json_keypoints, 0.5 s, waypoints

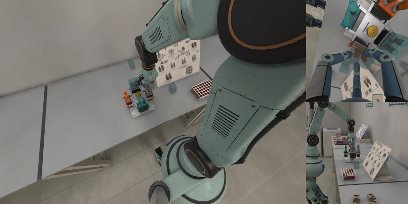R 385 43 190, 3 0 -100, 100 -2 3, 32, tips 0 -21 144, 23 12 145, -22 12 146. Base. Camera 31 182 665, 45 -21 -87, -42 -91 0
{"arm": {"points": [381.3, 43.5, 310.3, 358.6, 43.9, 189.6, 410.8, 42.8, 191.1], "thumb": [0.0, -21.1, 144.2], "index": [22.5, 12.4, 145.3], "middle": [-22.4, 12.2, 145.5]}, "base": [0.0, 0.0, 0.000]}

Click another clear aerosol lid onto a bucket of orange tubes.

{"arm": {"points": [382.3, 43.6, 297.7, 367.1, 43.9, 177.2, 404.5, 43.1, 178.3], "thumb": [0.0, 1.7, 132.2], "index": [-15.2, -4.0, 119.4], "middle": [14.6, -4.3, 119.5]}, "base": [-0.1, 0.0, 0.000]}
